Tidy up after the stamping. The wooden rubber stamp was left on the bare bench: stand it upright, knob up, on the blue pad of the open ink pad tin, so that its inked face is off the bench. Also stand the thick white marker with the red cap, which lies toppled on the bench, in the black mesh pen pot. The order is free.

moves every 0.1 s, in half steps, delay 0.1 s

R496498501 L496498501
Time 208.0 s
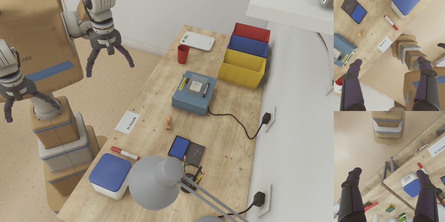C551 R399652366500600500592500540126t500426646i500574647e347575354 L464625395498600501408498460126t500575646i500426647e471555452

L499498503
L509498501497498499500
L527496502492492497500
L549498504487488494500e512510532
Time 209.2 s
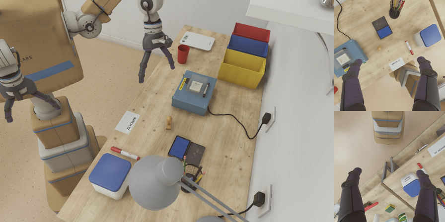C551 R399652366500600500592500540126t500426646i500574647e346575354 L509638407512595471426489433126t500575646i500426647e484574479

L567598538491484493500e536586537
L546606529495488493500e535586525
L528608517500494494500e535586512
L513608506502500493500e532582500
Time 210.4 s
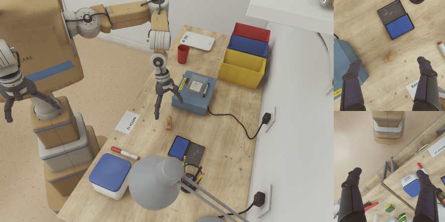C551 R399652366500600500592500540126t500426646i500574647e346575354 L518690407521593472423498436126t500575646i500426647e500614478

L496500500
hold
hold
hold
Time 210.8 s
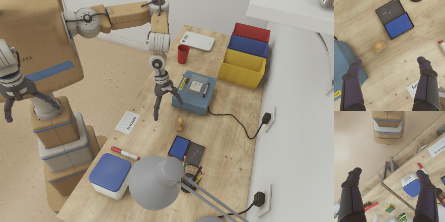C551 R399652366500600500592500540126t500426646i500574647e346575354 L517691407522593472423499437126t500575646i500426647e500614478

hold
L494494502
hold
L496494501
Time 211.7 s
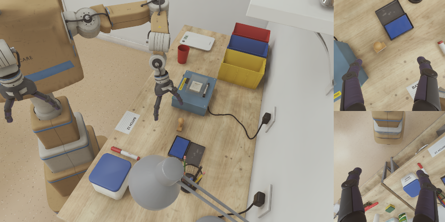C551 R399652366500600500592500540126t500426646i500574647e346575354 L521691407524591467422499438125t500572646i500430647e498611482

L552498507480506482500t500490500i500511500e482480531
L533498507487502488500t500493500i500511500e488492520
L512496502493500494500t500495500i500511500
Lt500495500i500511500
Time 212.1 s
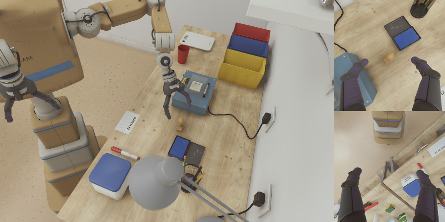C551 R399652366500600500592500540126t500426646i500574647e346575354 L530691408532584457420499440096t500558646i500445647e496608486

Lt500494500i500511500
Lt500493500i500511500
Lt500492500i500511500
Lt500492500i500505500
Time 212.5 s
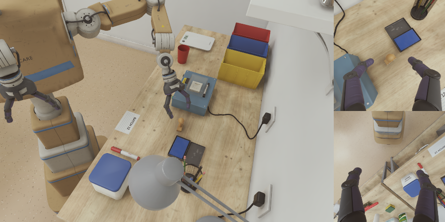C551 R399652366500600500592500540126t500426646i500574647e346575354 L530691408532584456420500440075t500550646i500458647e495608486

Lt500492500i500505500
Lt500492500i500504500
Lt500492500
Lt500496500
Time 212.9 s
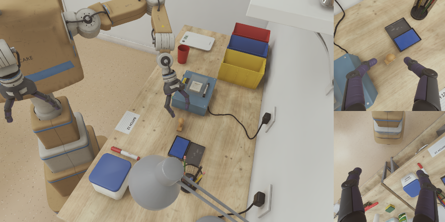C551 R399652366500600500592500540126t500426646i500574647e346575354 L530691408532584456420500440059t500540646i500464647e495608486

Li500503499
Lt500498500i500500499
hold
Li500499500
L498500501
L500516496
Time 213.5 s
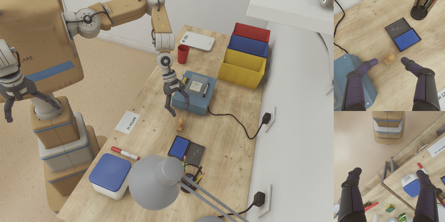C551 R399652366500600500592500540126t500426646i500574647e346575354 L530691408532584456420500440053t500535647i500466646e496608486

L502536488
L506544487
L506542489
L505534491
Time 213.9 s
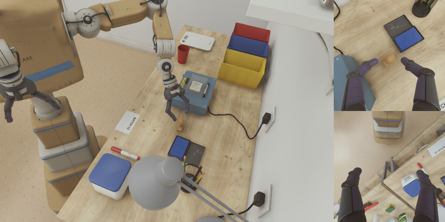C551 R399652366500600500592500540126t500426646i500574647e346575354 L531700405532584456420499440053t500535647i500465646e498613482

L502524495
L499512498
hold
hold
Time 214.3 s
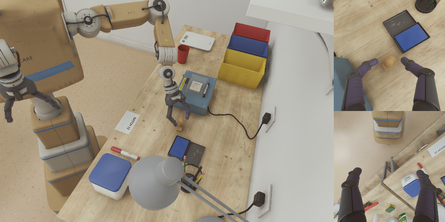C551 R399652366500600500592500540126t500426646i500574647e346575354 L532705404532584456420499440053t500535647i500465646e499615480

hold
Lt500494499i500505500
hold
Lt500495500
Lt500496500i500504500
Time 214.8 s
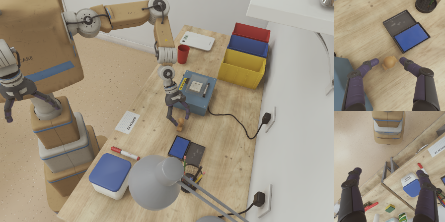C551 R399652366500600500592500540126t500426646i500574647e346575354 L532705404532584456420500440044t500530646i500469646e499615480

Lt500496500i500504500
Lt500495500i500504500
Lt500495500i500504500
Lt500495500i500504500
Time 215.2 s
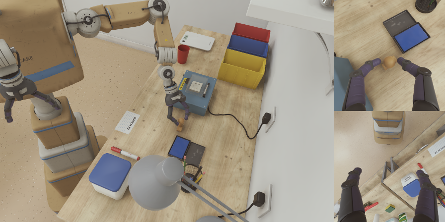C551 R399652366500600500592500540126t500426646i500574647e346575354 L532705404532584456420500440034t500525646i500473646e499615480

Lt500495500i500504500
Lt500495500i500504500
Lt500495500i500504500
Lt500499500i500501500
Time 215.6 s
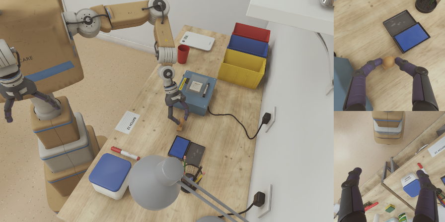C551 R399652366500600500592500540126t500426646i500574647e346575354 L532705404532584456420500440025t500519646i500477647e499615480

Lt500496498i500508498
Lt500492496i500514495
Lt500490496i500516495
Li500515495
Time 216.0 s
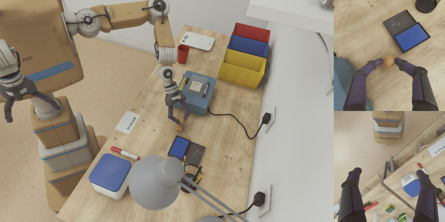C551 R399652366500600500592500540126t500426646i500574647e346575354 L532705404532584456420500440022t500518645i500479646e499615480

Lt500490497i500515495
hold
hold
L497458497
L497424486
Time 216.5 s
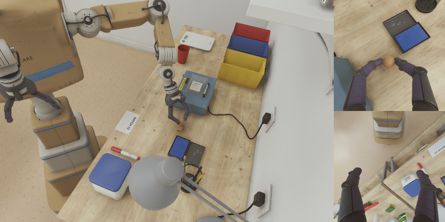C551 R399652366500600500592500540126t500426646i500574647e346575354 L532702404532584456420500440022t500518646i500479646e499614481

L493434454
L489464416
L487486396
L484498394
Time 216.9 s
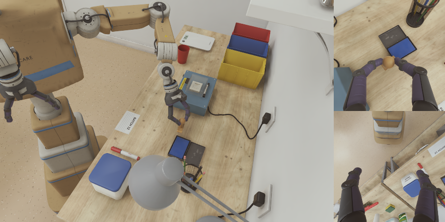C551 R399652366500600500592500540126t500426646i500574647e346575354 L531693388532584456420499440022t500518646i500479646e502621471

L488520421500500500500e512546427
L492536452e504532449
L494526479e501520474
L496508495e500508489
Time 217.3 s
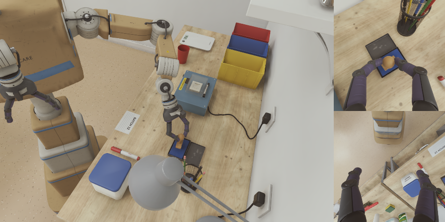C551 R399653366500600500592500540126t500426646i500574647e346575354 L530699376532584456420499440022t500518646i500479646e504629460

hold
L496496501
L496498501
L497504497
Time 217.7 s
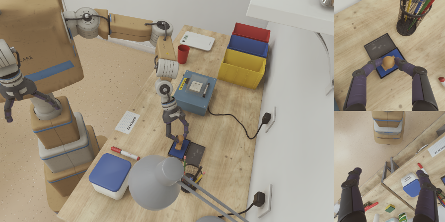C551 R399652366500600500592500540126t500426646i500574647e346575354 L530699376532584456420499440022t500518646i500479646e504629460

L496512495
L497508497
hold
hold
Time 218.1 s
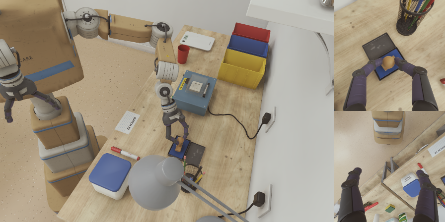C551 R399652366500600500592500540126t500426646i500574647e346575354 L530701375532584456420499440023t500518646i500478646e504630459

Lt500492497i500511496
Lt500497499i500504499
Lt500501500i500499500
Lt500503500i500497500
Lt500505500i500495500
Lt500517500i500486500
Lt500514500i500490500
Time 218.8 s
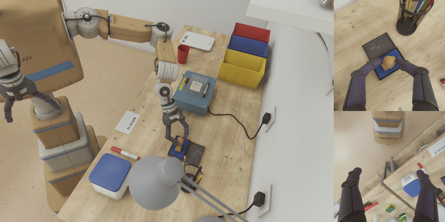C551 R399652366500600500592500540126t500426646i500574647e346575354 L530701375532584456420499440037t500526646i500472646e504630459

hold
hold
hold
L496490501
L495460509
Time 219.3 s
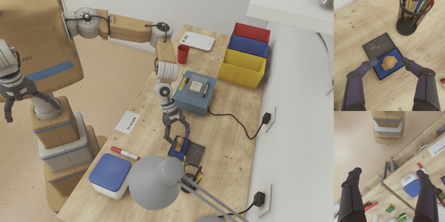C551 R399652366500600500592500540126t500426646i500574647e346575354 L529701375532584456420499440053t500535646i500466646e504630459

L488426513
L469416514501496504500
L451428513505492507500
L439454504507488508500
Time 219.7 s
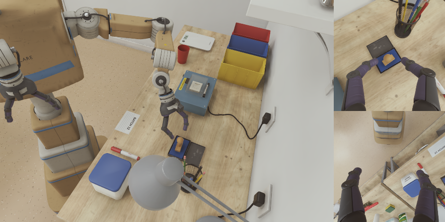C551 R399652366500600500592500540126t500426646i500574647e346575354 L524686378531585457422498438053t500535646i500466646e504625460

L434476496508486510500e503496443
L429488489508484510500e504470434
Re503500503 L423494489511484511500e502440428
Re501500504 L415494491511482513500e495428420
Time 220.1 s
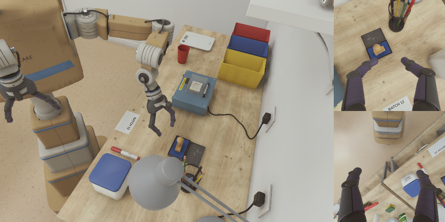C551 R399653366500600500592500540126t500426646i500574647e346575354 L509684376529589466429496430053t500535646i500466646e505619447

L408498491512480515500e485432412
L402510491512478515500e475446404
L395522490513478516500e464456396
L395530490513478516500e456464399
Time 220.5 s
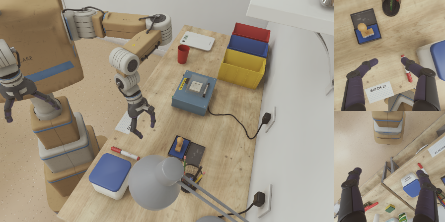C551 R399652366500600500592500540126t500426646i500574647e346574354 L488686374524594478441496419053t500535646i500466646e500606427

L400538492513478516500e451470408
L405544492510480515500e450484416
L408546491510480515500e454510426
L405550492510480515500e453530430
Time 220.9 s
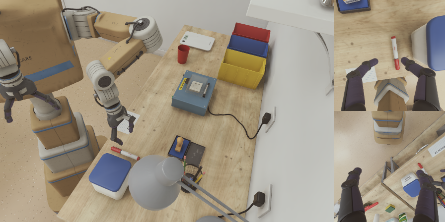C551 R399652366500600500592500540126t500426646i500574647e347574354 L468696372516598489456498410053t500535646i500466646e489603408

L418542494510484513500
L454520499
L486502501
L497498503498500501500
